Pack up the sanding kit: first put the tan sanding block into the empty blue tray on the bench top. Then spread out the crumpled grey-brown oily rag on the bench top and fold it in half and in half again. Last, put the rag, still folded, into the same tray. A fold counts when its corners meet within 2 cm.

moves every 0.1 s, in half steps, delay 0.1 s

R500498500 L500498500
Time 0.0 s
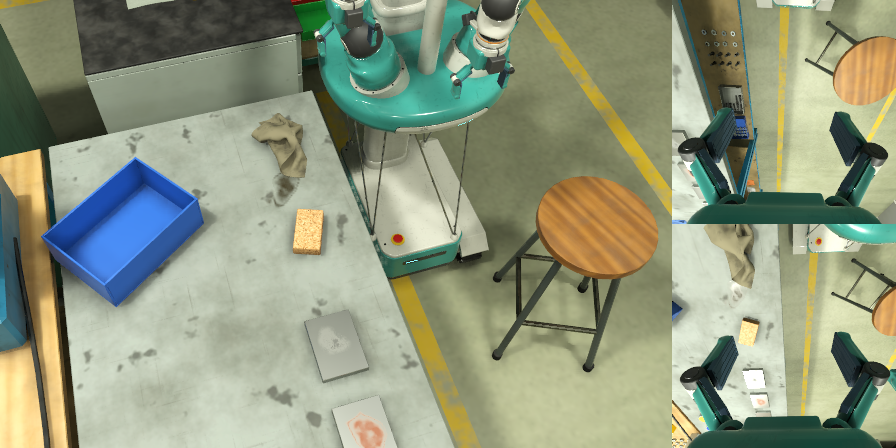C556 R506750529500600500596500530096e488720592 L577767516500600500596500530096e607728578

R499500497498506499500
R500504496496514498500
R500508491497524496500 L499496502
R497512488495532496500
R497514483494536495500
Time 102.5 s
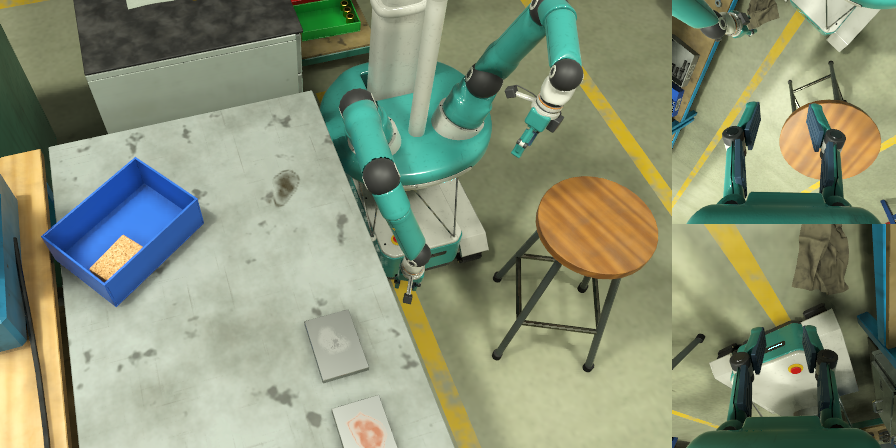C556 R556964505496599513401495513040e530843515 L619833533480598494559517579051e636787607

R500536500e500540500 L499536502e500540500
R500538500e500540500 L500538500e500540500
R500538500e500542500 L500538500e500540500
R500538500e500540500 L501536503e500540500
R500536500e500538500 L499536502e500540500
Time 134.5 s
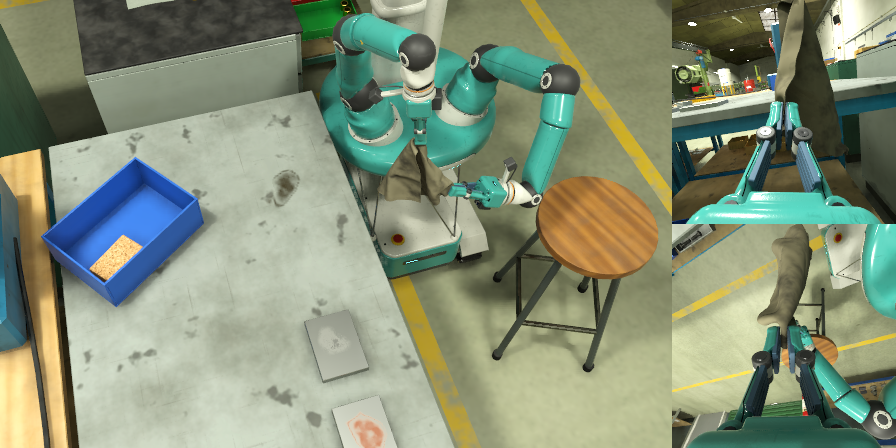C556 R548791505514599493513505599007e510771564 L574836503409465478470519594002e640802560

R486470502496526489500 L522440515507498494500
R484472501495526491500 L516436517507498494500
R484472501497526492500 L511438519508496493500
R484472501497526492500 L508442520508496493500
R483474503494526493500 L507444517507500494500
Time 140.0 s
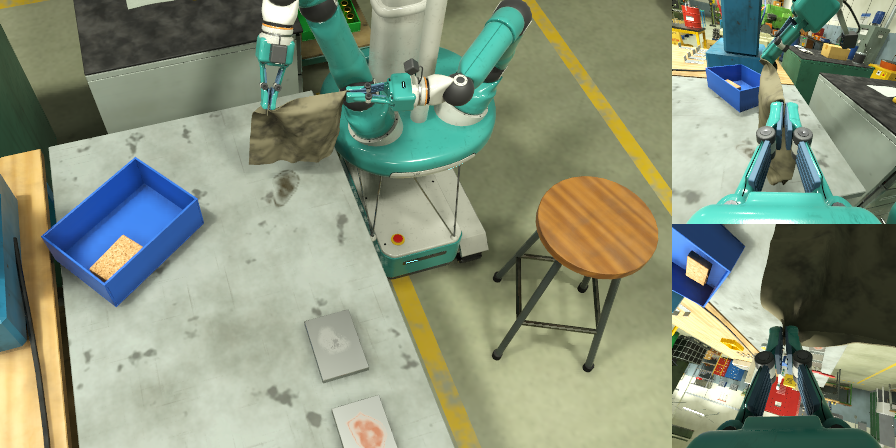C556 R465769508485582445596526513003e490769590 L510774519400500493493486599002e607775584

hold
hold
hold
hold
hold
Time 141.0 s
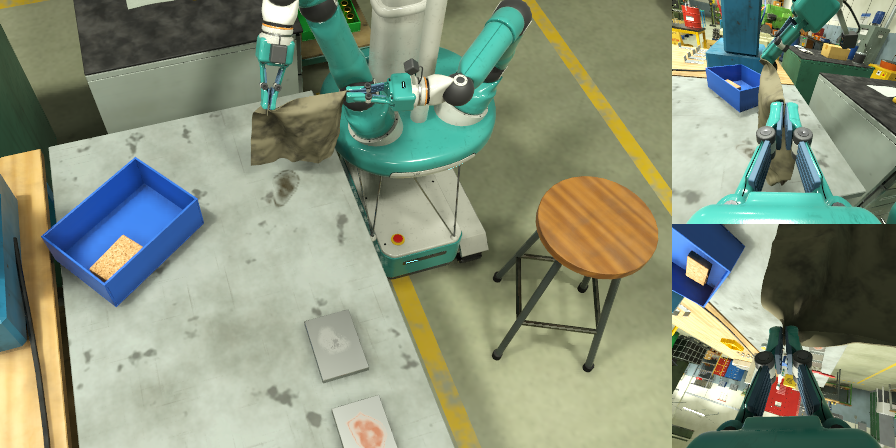C556 R465769508485582445596526513003e490769590 L510774519400500493493486599002e607775584

hold
hold
hold
hold
hold
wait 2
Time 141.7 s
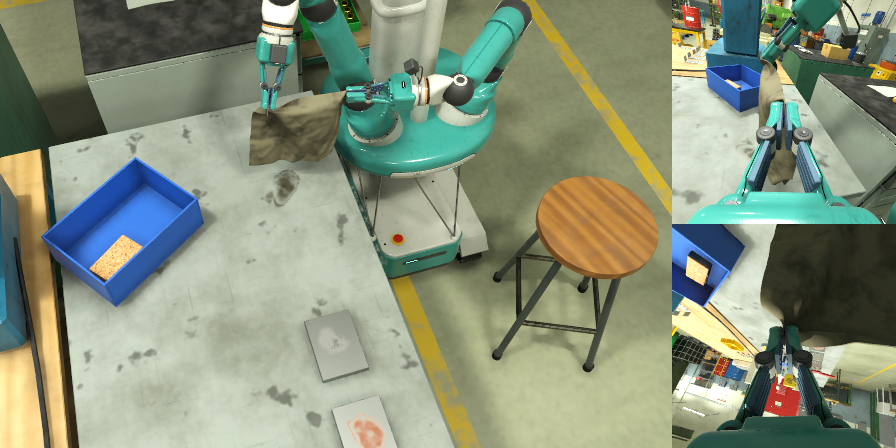C556 R465769508485582445596526513003e490769590 L510774519400500493493486599002e607775584

hold
hold
hold
hold
hold
hold
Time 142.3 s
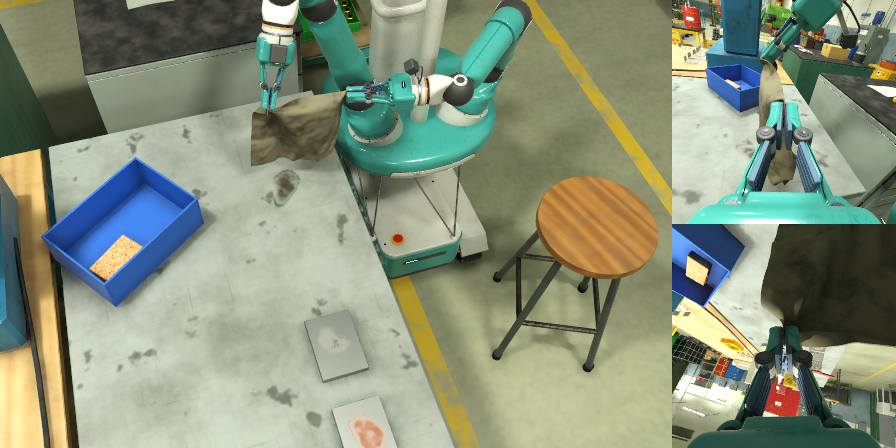C556 R465769508485582445596526513003e490769590 L510774519400500493493486599002e607775584

hold
hold
hold
R500506500 L500506500503500499500
R500516500 L503514499504500500500
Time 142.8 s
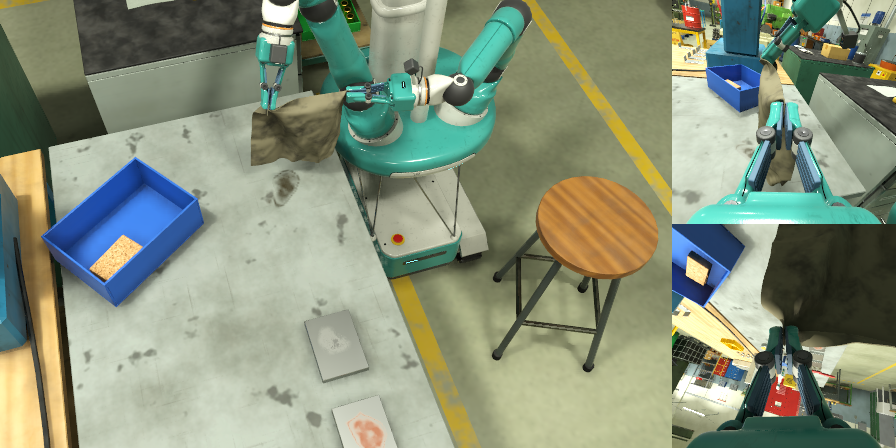C556 R465769508485582445595526513003e490769590 L510774519400500493493486599002e607775584

R499524502 L504524500506500501500
R502530501 L504532500509500500500
R504534497 L504534497509500500500
R503538493 L503538495511500501500
R502538490 L502538490513500502500
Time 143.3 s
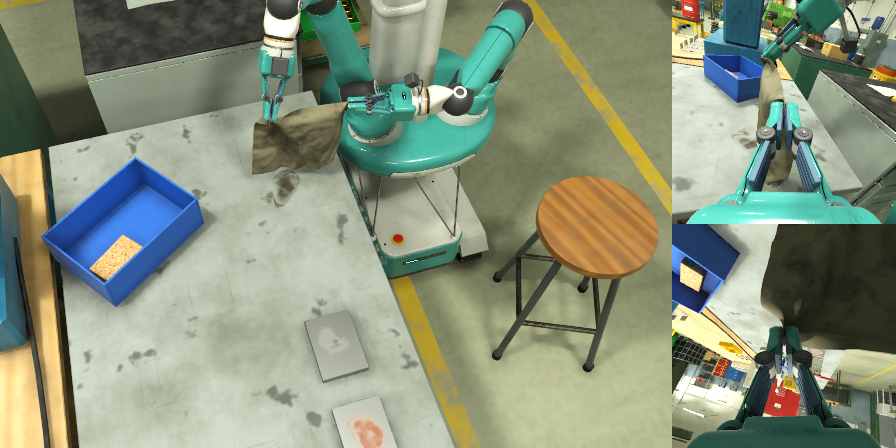C556 R465778507485582445596526513003e490769597 L511783518400500493493479597002e608775583

R502536487502500501500 L503536488515498501500
R504532482 L505532485515498501500
R504530478502500501500 L506530478515496501500
R505528476503500499500 L508530475515496501500
R508526475 L508528475514498502500
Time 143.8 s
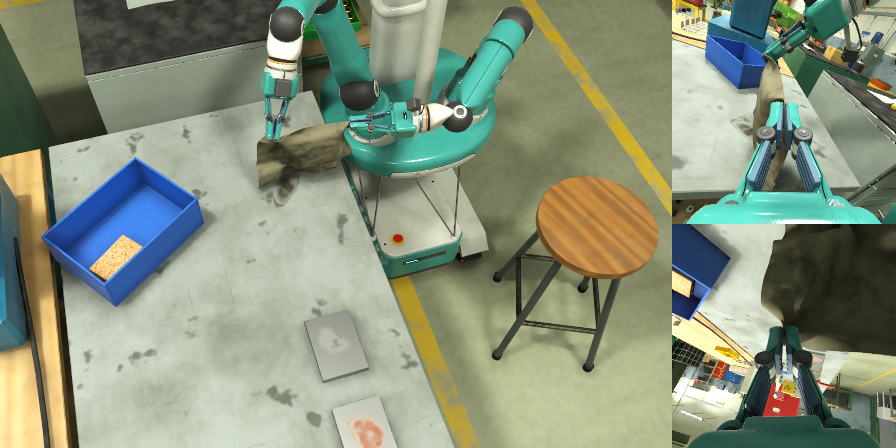C556 R466788502485583446595527514003e491769598 L512793514400500491491465593002e608777579

R509524471502500501500 L508522473513498502500
R510522469 L509520471513496502500
R509524467 L510520469513496502500
R509522467 L511522468513498502500
R509522467503498499500 L512522466513498502500
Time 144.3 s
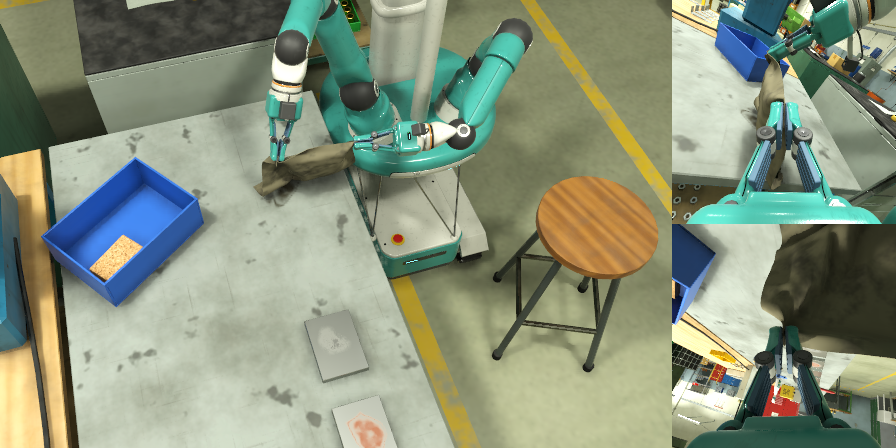C556 R469796494485584448595526514003e490769592 L515801506401500488490454588002e607781574

R511522468 L511522468513496502500
R510522465 L508520469513496502500
R512522466500500500500 L506522469513498502500
R509522467502500501500 L507522468513498502500
R509522467 L509524467513496502500
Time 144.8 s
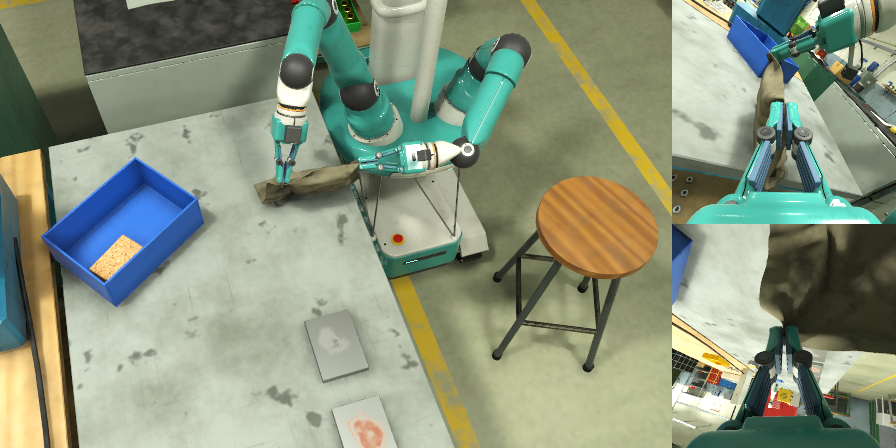C556 R472803484485585449595526516003e490770584 L518808496401500486488443581002e607787567

R508524469502500501500 L510524469515496501500
R507524470 L509522471517496501500
R507524470503500499500 L509522471516496503500
R509522471503500499500 L509522471516496503500
R512522470502500501500 L509524471518496504500
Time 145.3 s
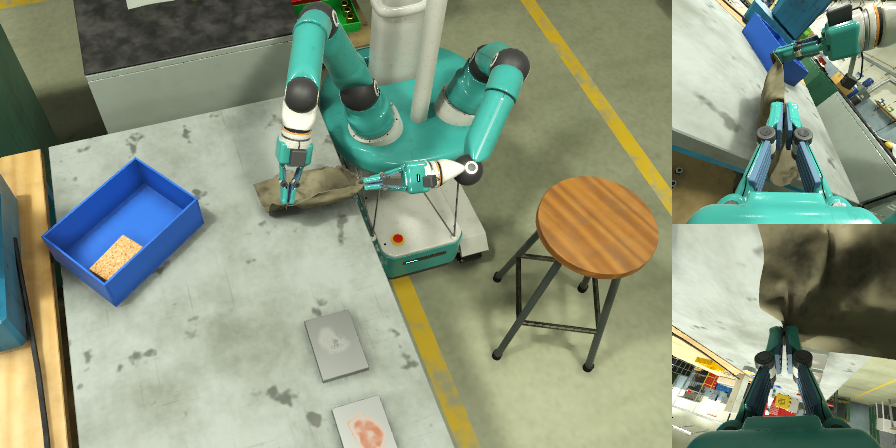C556 R474811475485586451595526516003e490771575 L520815488402500483487432572002e606793561

R515522469502500501500 L509524471518496504500
R513524468502500501500 L509522471516496503500
R511524468502500501500 L508522473516496503500
R509522467503500499500 L508522473518496504500
R509522467503500499500 L509520471518496504500
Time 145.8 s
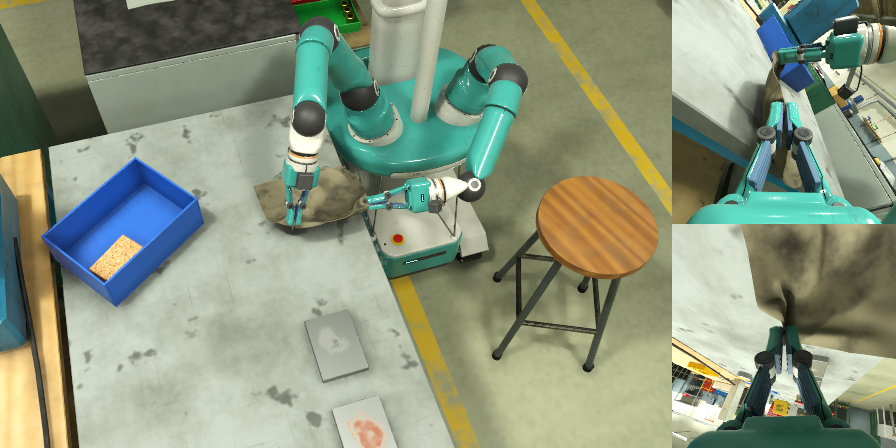C556 R478818466485587453595526517003e491774566 L523823480402500479488420559002e606800556

R509522467502498501500 L508520469518496504500
R508522469502498501500 L508520469518496504500
R509522471504500502500 L512520470518494504500
R508520469 L512520470519494502500
R509518467503500499500 L510518469521496503500
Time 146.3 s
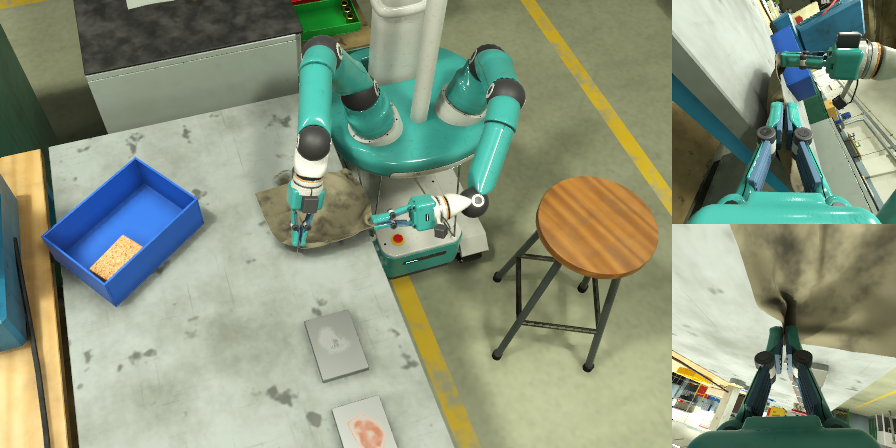C556 R481825457484589456595526518003e493779555 L526829471403500475489411543002e606808551

R509518467503500499500 L510516469520496505500
R511518468503500499500 L513516468520496505500
R513516468503498499500 L513514468520496505500
R510512469504498500500 L509510471519496507500
R507510472 L506508474515496505500
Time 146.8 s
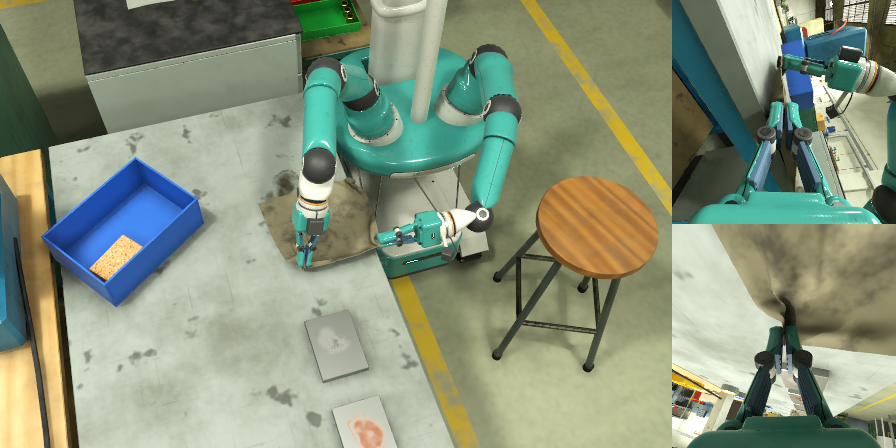C556 R484831448485590459595524520003e495785544 L529834462404500472492403525002e605817546

R505506480 L505506480512498503500
R503502488500500500500 L503502488508498502500
R503500495 L503498495504498502500
hold
hold
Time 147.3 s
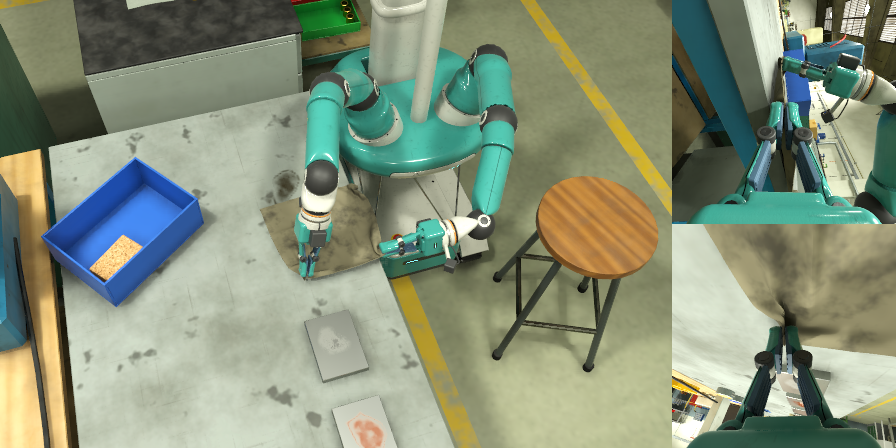C556 R485833443485591460595524520003e497791537 L530836458405500470495402517002e604824544

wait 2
R503496504 L499498502
R506496505500500500506 L501500503500500500514
R508494506 L504502502500500500507
R506494505500500500515 L504500502500500500516
R501492503 L503502504
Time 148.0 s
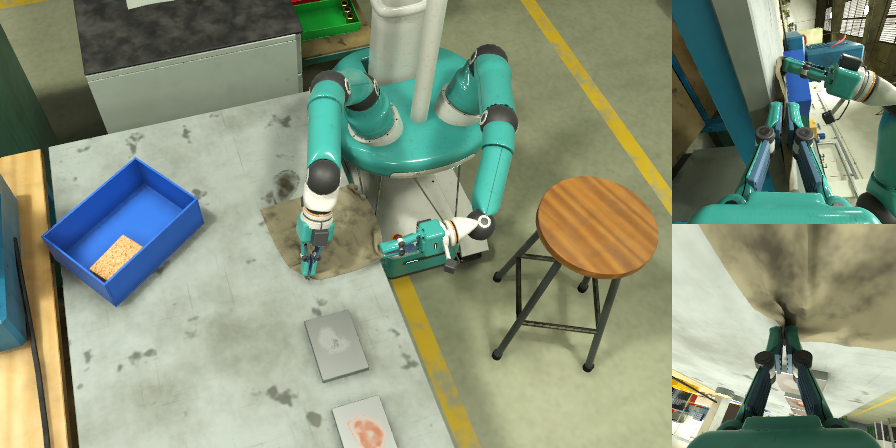C556 R486833444485591460595524520004e498790538 L531837458405500470495402517008e604824544

R496490500500500500513 L503500504500500500518
R494488499 L505498503
R494484499500500500507 L509498504500500500509
R492476498 L514498507
R492470498 L521498508
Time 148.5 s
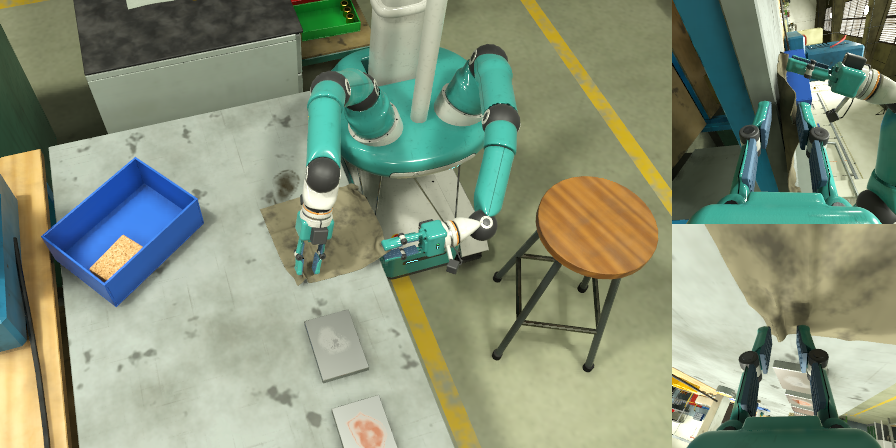C556 R486831444485591460595524520030e498790538 L532838459405500470495402517030e605823544

R489464499 L527496508
R487458500 L531496510
R484458501 L530494512
R485464499 L525496512
R489474499 L518496509
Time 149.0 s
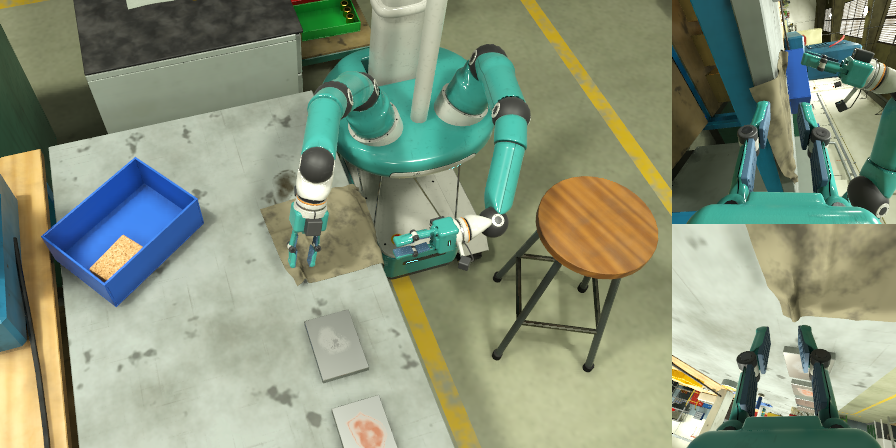C556 R482821443485591460595524520030e500795533 L540838461405500470495402517030e611818546

R495484502e518552458 L512496503
R498490504e515540469 L505494503
Re505514489
hold
hold
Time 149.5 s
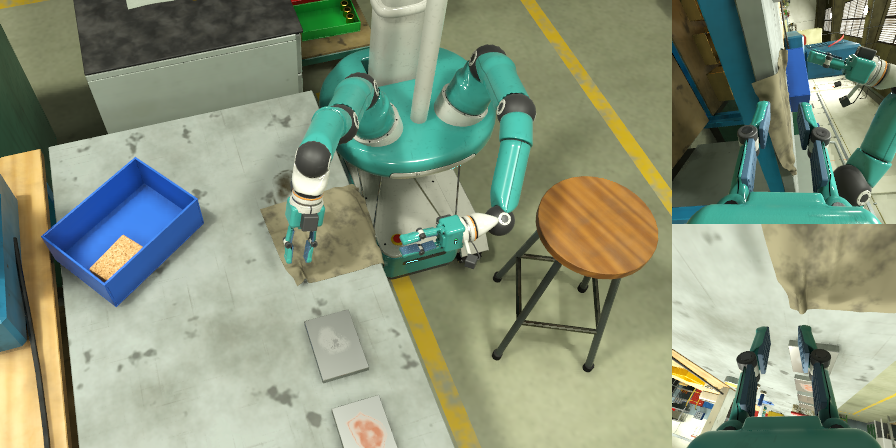C556 R481818443485591460595524520030e503804525 L543838462405500470495402517030e613816547

hold
R499496502500500500503
R500502500499500497503e487470518
R503510499499498493497e476450542
R504518502496496489500e473452543
R506524501497496488495e474468536
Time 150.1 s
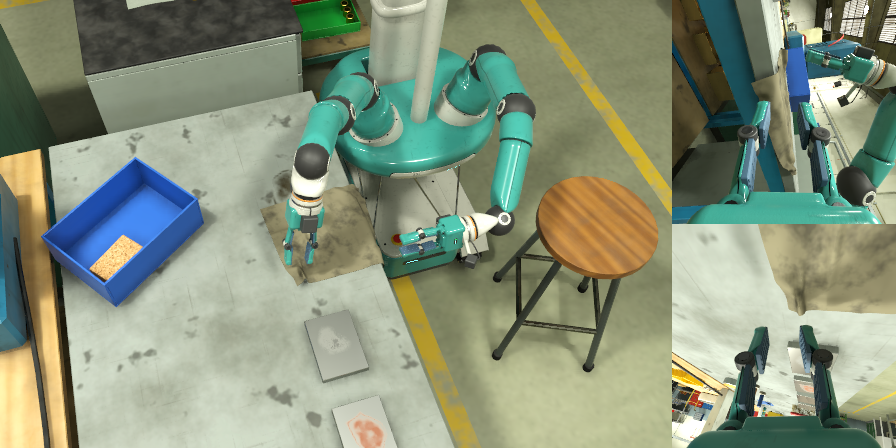C556 R481820443488591460595522521032e500799529 L543838462405500470495402517030e613816546

R507528499497496488500e479480525
R506526496495496487500
R504526495499494484500
R503526495503492484500
R503526495503494488500
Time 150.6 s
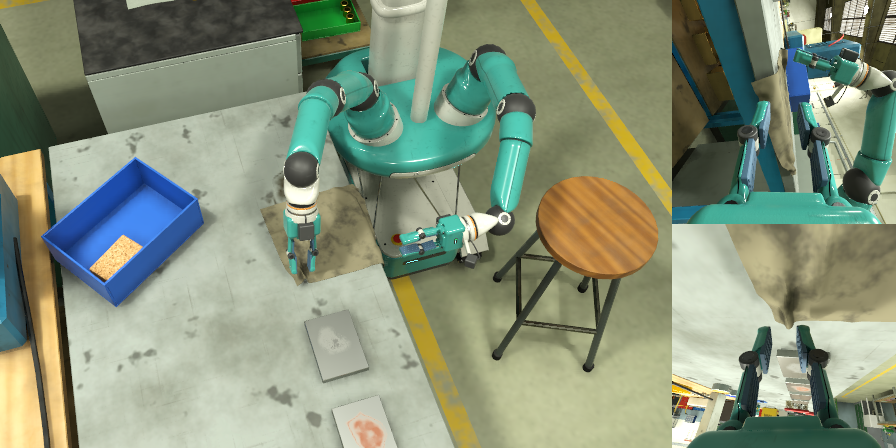C556 R483828442501591458596511525027e495795535 L543838462405500470495402517030e613816546

R503520499502496492500
R501512503501498494500
R499508502
R499504502
hold
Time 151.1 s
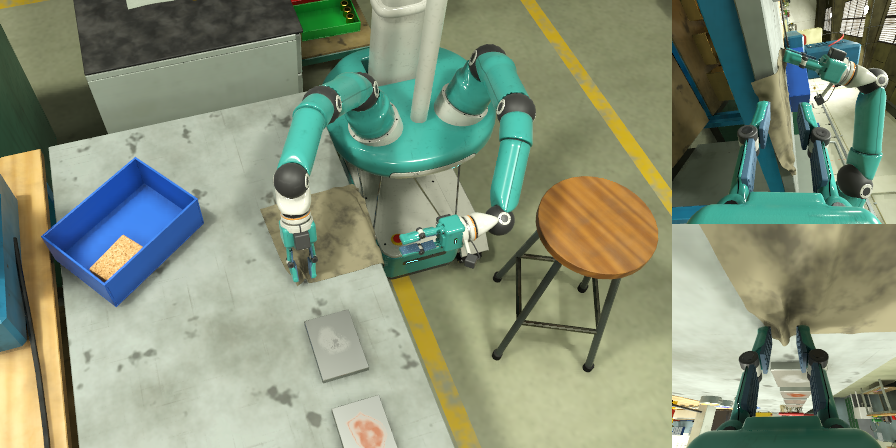C556 R483834441509591460596503528027e493797533 L543838462405500470495402517030e613816546

hold
hold
R502496501500500500489
hold
hold
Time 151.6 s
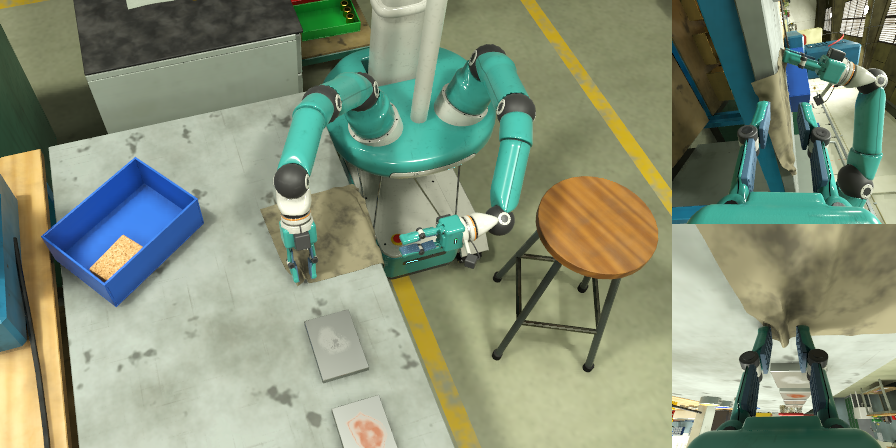C556 R483834442509591460596503528023e493797533 L543838462405500470495402517030e613816546

hold
R500496500500500500492
R499496502
hold
hold
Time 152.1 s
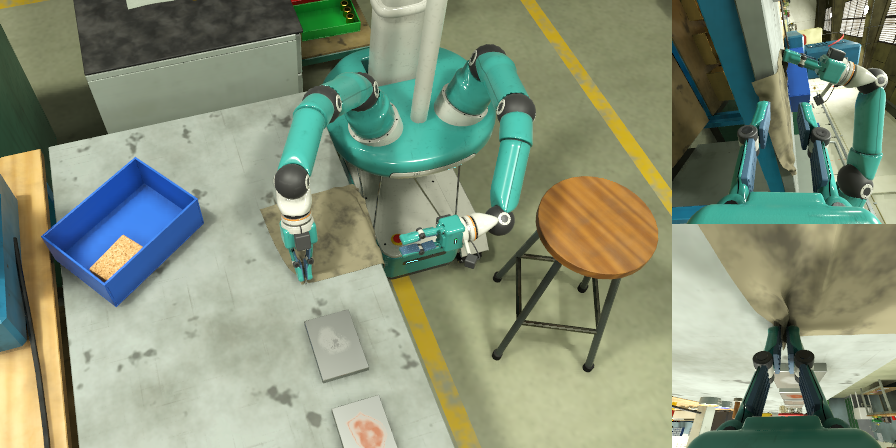C556 R483834442509591460596503528006e493797533 L543838462405500470495402517030e613816546

hold
hold
hold
hold
hold
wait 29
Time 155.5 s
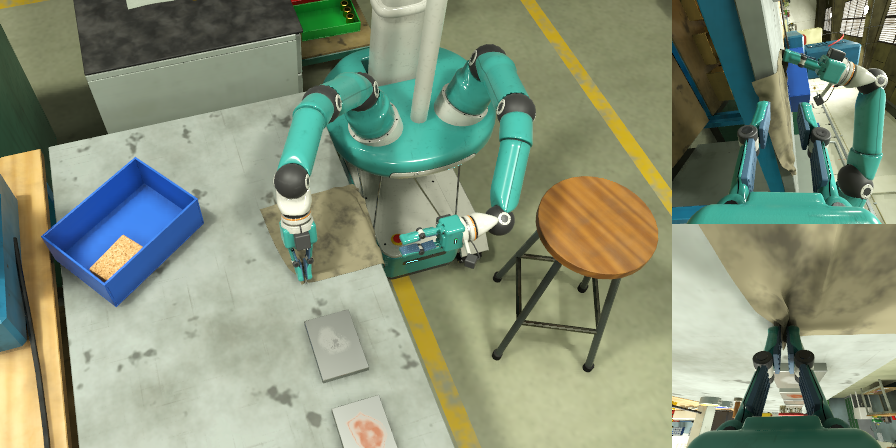C556 R483834442509591460596503528006e493797533 L543838462405500470495402517030e613816546

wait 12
R499496502500500500495
hold
R498496499
hold
hold
hold
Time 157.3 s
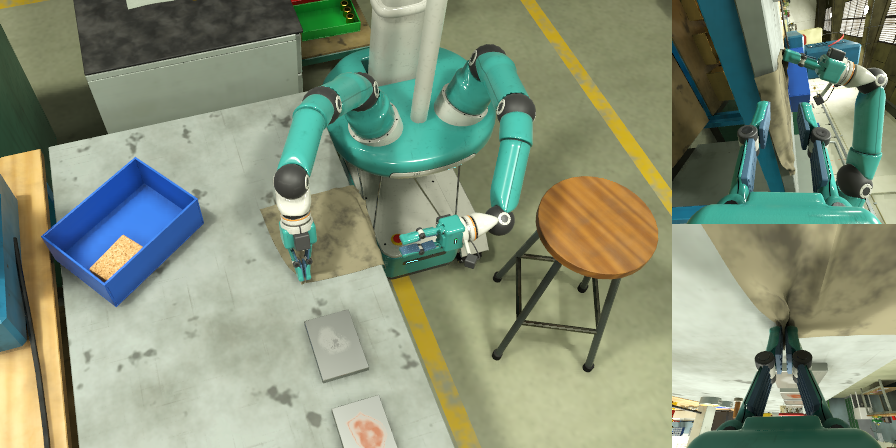C556 R483834441509591460596503528002e493798533 L543838462405500470495402517030e613816546

hold
hold
R499496502
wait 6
R501494503
hold
R499496502
hold
hold
R499496502499500502500
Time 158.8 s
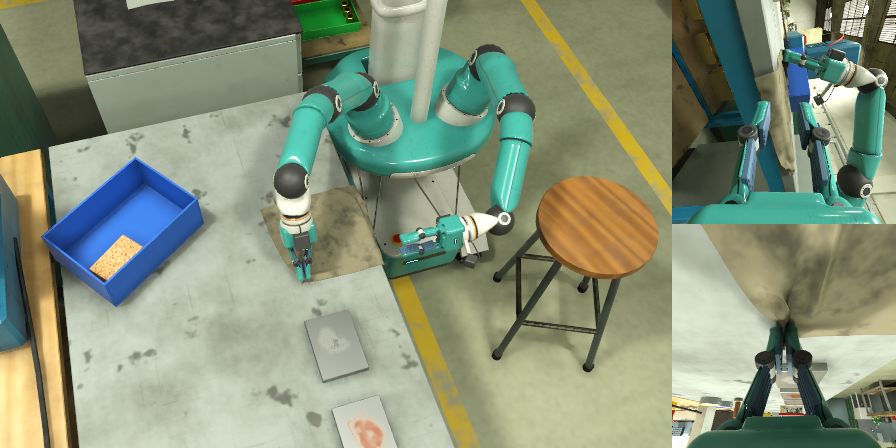C556 R483834442509591460596503528002e493797533 L543838462405500470495402517030e613816546

R497496501
R495494502498500504500
R491494500497502505500
R487492498497504507500
R486492496495504506500
